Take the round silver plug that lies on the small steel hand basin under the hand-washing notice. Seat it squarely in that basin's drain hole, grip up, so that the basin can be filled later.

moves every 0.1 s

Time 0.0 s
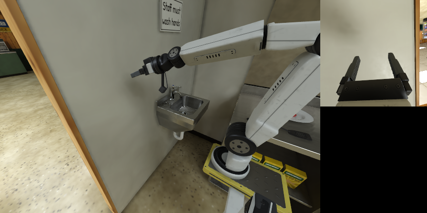C531 R475536382418540540454494411068

hold
R502503504501498498500
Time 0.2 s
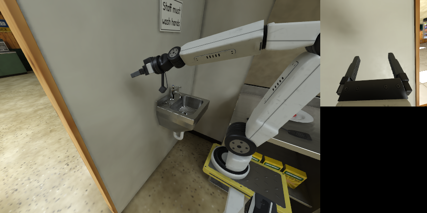C531 R475536382418541540455494411068

R505508510503496496500
R507513516505493494500
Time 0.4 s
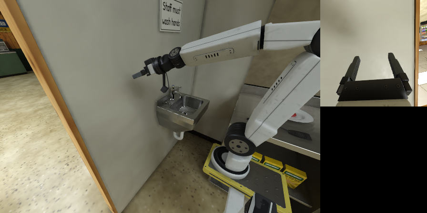C531 R476538385418542538458498409068

R509517521507491493500
R512519525509489492500
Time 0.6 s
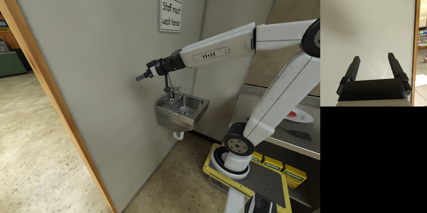C531 R478542390417545534464505407068

R515524531511486489500
R517528536512484486500
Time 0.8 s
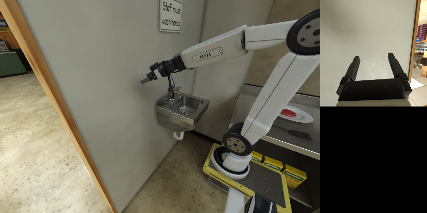C531 R482547397418549529476516404068

R518531539513483485500
R519531540514483485500
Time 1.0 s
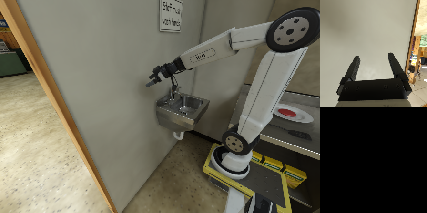C531 R485554405420556524490527404068

R519531540514483486500
R519531539513483486500
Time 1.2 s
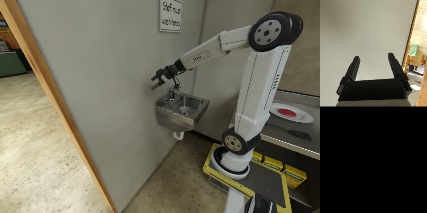C531 R489561413423561520505537407068

R520531539513483485500
R520531540514482485500
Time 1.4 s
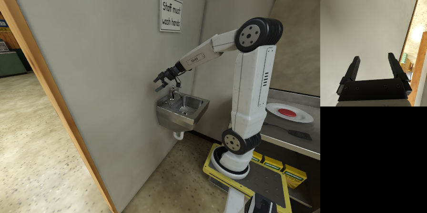C531 R494567422428568517521544413068

R519532540514482485500
R519532540513483485500
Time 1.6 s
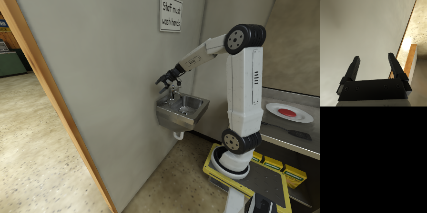C531 R498574430434574514537549421068

R519532540514483485500
R519532540514482485500
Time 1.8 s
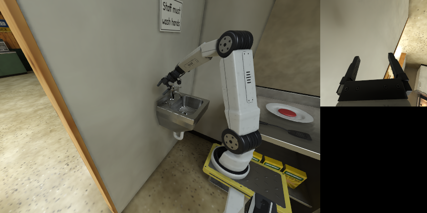C531 R502581439440579514553552433068

R518532540514481484500
R518532540515481484500
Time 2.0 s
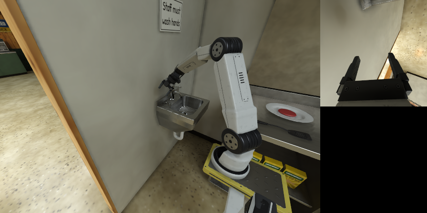C531 R505588447448584514567551446068

R517533540516481483500
R517534540516481483474
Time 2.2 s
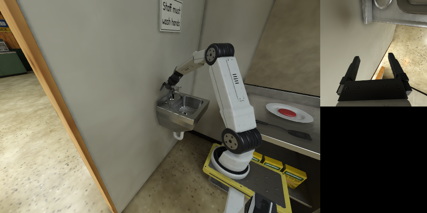C531 R509595456456588518580547463068

R516535540516479482500
R515535540517478482500
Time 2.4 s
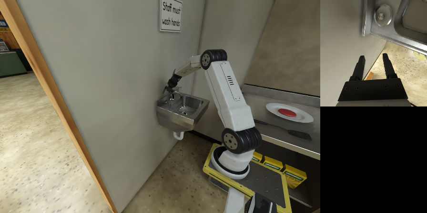C531 R512602464465591522590539482042

R513537538518477481500
R511537536519477480500
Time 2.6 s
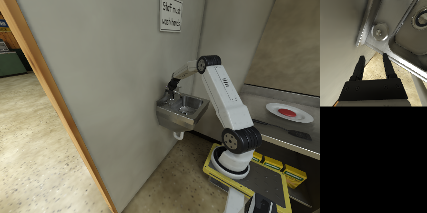C531 R515610472473592529596527502042

R506533530517478481500
R502527523515481484500
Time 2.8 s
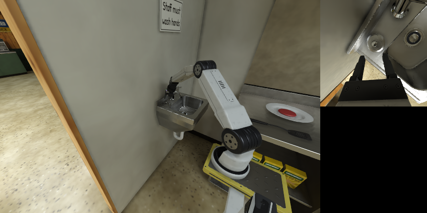C531 R516617479480591536597513520042

R500519516511486488500
R500513510508491492500
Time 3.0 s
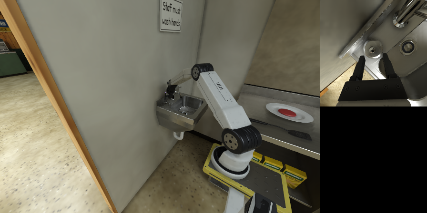C531 R516620482484590541595504530042

R500507505504495496500
R500504501502498498500
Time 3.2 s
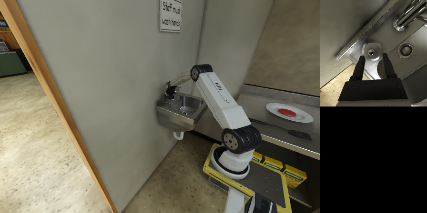C531 R516622482484589543594501533042

hold
hold
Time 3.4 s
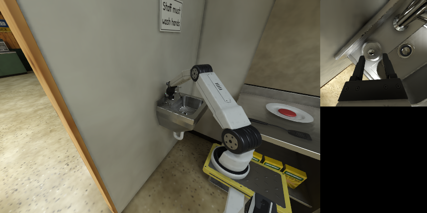C531 R516622482485589543594500533042

R499499500500500500500
hold
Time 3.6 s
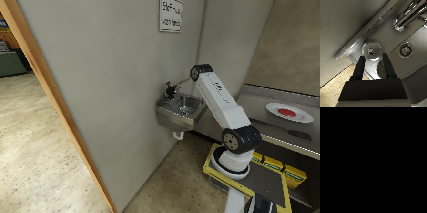C531 R516622482485589543594500533042

R499501500
R497509500
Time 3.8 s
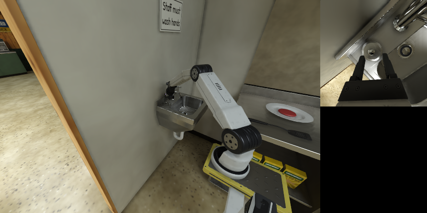C531 R516622482485589543594500533042

R494516500
R494518502
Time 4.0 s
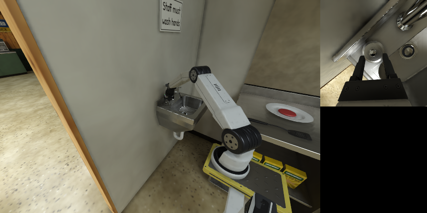C531 R515626482485589543594500533042

R496514505500500500492
R498510504
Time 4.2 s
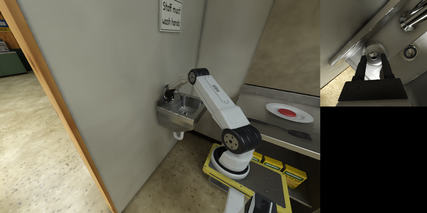C531 R514629483485589543594500533034

R499506503
hold
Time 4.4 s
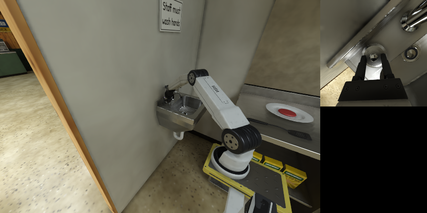C531 R514630484485589543594500533034

hold
hold
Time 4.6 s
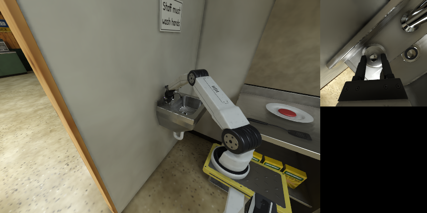C531 R514630484485589543594500533034

R500500500500500500466
hold
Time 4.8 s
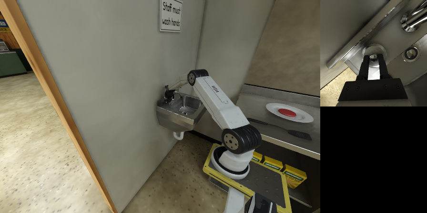C531 R514630484485589543594500533020

hold
hold
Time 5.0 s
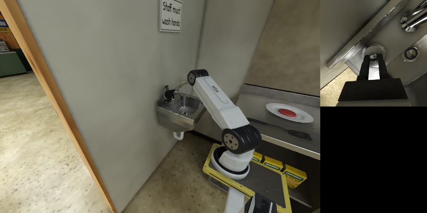C531 R514630484485589543594500533020

R500498500
R500495500
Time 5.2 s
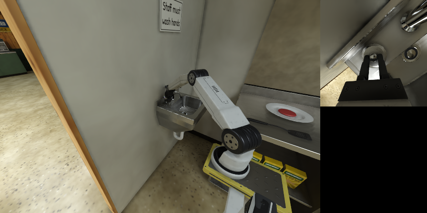C531 R514630484485589543594500533020

R501490500
R502485500
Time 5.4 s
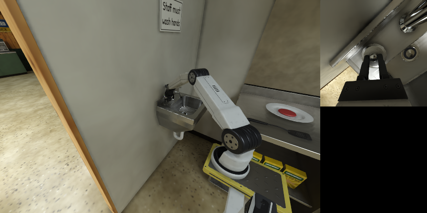C531 R514627484485589543594500533020

R504483500
R506485501
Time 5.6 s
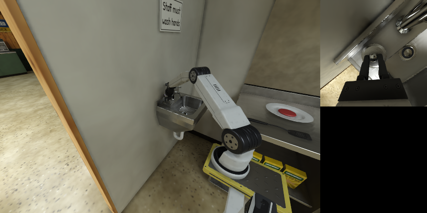C531 R515624484485589543594500533020

R505490501
hold
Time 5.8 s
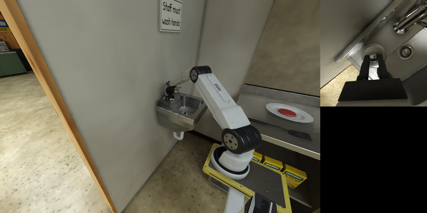C531 R516622484485589543594500533020

hold
R500499500
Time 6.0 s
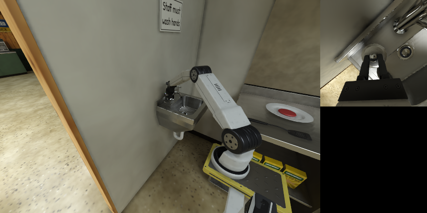C531 R516622484485589543594500533020

hold
R506500500
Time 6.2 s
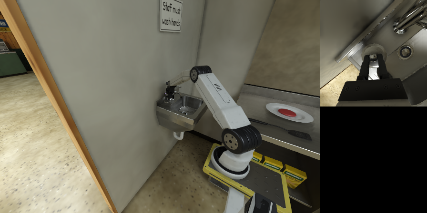C531 R516622484485589543594500533020

R516500499500502500500
R527500499500504500500
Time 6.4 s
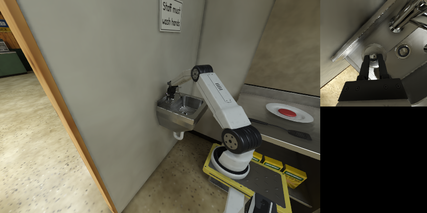C531 R520622484486589543595500531020

R536502499500505500500
R543504499500506500500
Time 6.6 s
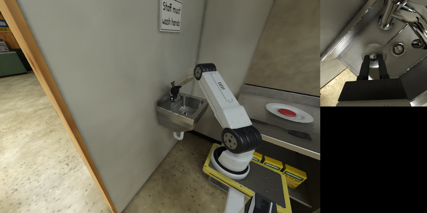C531 R528622484487589544596500528020

R547507501500506500500
R548512503500507500500
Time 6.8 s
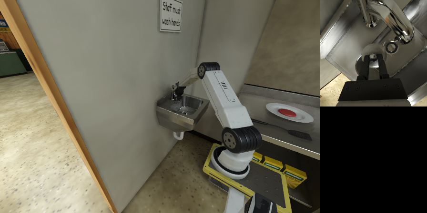C531 R538624484489589545597500523020

R547518505500508500500
R541526506500508500500
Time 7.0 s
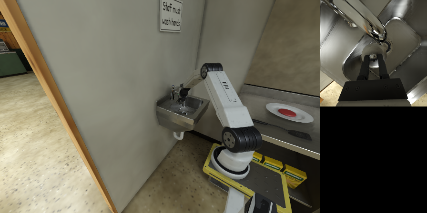C531 R548628485492589545598500517020

R534534508500509500500
R524537509500507499500
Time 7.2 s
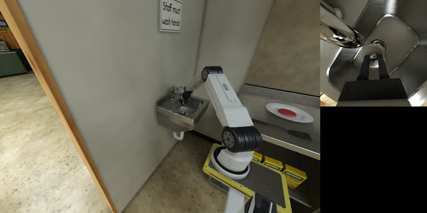C531 R555636487495589545599500511020

R514537508500504499500
R506530506
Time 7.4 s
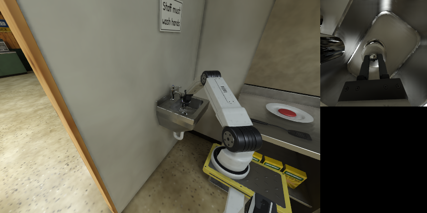C531 R557644489496589545600500509020

R501522504
R499513503
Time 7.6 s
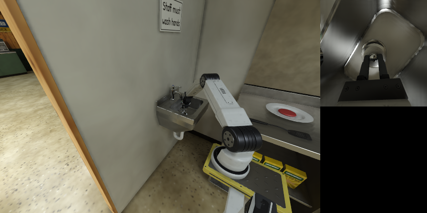C531 R557648490496589545600500509020

R499507501
R499502500
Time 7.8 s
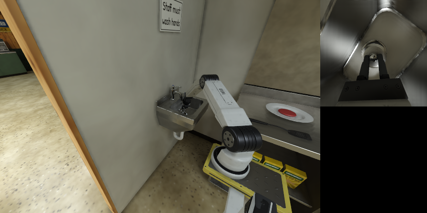C531 R557649490496589546600500509020

hold
hold
